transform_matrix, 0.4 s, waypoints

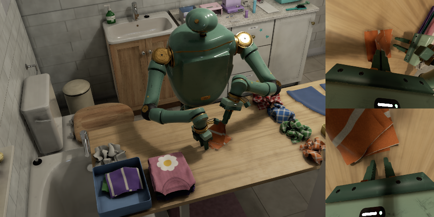R 524 -145 14, -1 15 -99, 96 29 3, 24. L 471 -13 99, 21 -42 -88, 16 -88 46, 2. Base. Camera 1690 -587 1243, -77 16 -62, 26 96 -7
right matrix: -0.294 0.956 -0.009 0.524 0.945 0.293 0.147 -0.145 0.143 0.035 -0.989 0.014; gripper: 0.024
left matrix: 0.963 0.161 0.215 0.471 0.240 -0.876 -0.419 -0.013 0.121 0.455 -0.882 0.099; gripper: 0.002
base: 0.000 0.000 0.000

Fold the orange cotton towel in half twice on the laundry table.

right matrix: -0.295 0.956 -0.008 0.524 0.945 0.293 0.145 -0.145 0.141 0.035 -0.989 0.012
left matrix: 0.942 -0.010 0.335 0.446 0.152 -0.879 -0.453 -0.016 0.299 0.478 -0.826 0.114; gripper: 0.004
